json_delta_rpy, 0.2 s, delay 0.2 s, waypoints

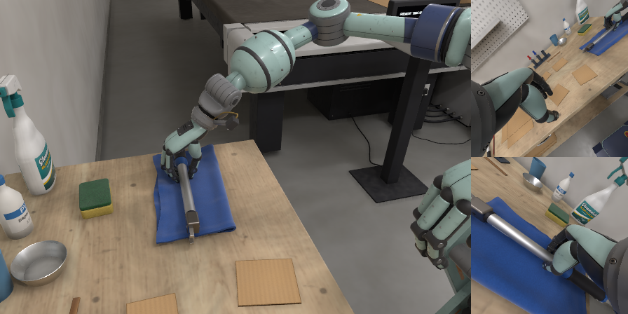R 655 -396 23, 0 0 -100, 100 3 0, 13, tips 16 34 124, 22 63 125, 4 62 125, -12 63 121. L 400 105 235, -1 0 -100, -98 17 1, 38, tips 15 -20 124, 21 -73 125, 4 -74 125, -13 -74 122. Camera 714 343 555, -20 -81 -55, -97 25 -1

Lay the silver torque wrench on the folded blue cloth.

{"right": {"position": {"x": -1.2, "y": 0.1, "z": 0.6}, "rotation": {"roll": -0.2, "pitch": -0.2, "yaw": -0.4}, "grip": 1.00, "thumb": {"thumb_x": -0.8, "thumb_y": -45.3, "thumb_z": -0.3}, "index": {"index_x": -1.0, "index_y": 44.8, "index_z": -1.4}, "middle": {"middle_x": 0.2, "middle_y": 41.2, "middle_z": 0.7}, "ring": {"ring_x": -0.2, "ring_y": 40.3, "ring_z": 1.5}}, "left": {"position": {"x": -1.1, "y": -0.4, "z": 0.4}, "rotation": {"roll": 0.0, "pitch": -0.2, "yaw": -0.1}, "grip": 0.41, "thumb": {"thumb_x": -0.1, "thumb_y": -0.1, "thumb_z": 0.0}, "middle": {"middle_x": 0.0, "middle_y": 0.6, "middle_z": -0.2}, "ring": {"ring_x": 0.1, "ring_y": 0.3, "ring_z": -0.4}}}
